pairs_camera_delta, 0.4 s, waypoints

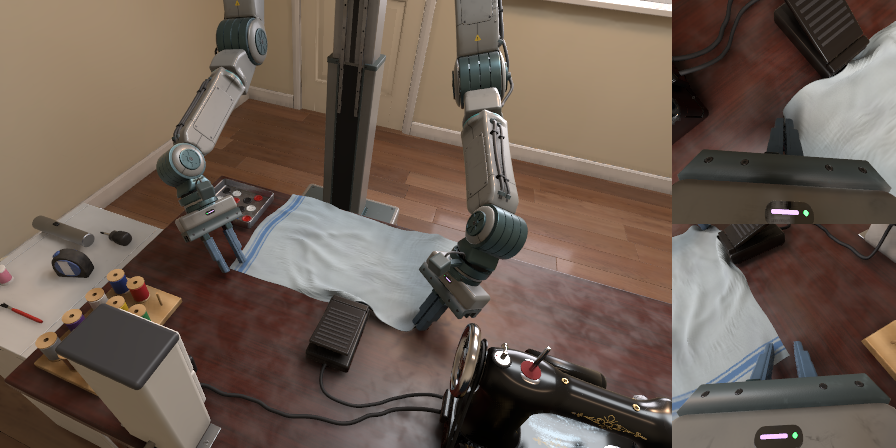R -206 75 762, 42 89 17, -72 44 -53, 28. L 154 173 684, -43 77 46, -42 -63 66, 2. Camera 597, 5 -74 -68

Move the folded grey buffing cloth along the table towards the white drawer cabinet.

R: position x=+6 y=-2 z=+6 rotation rx=+0.3 ry=-0.3 rz=+0.4 grip=-28 | L: position x=+0 y=+2 z=+3 rotation rx=+0.4 ry=+0.1 rz=-0.2 grip=-2
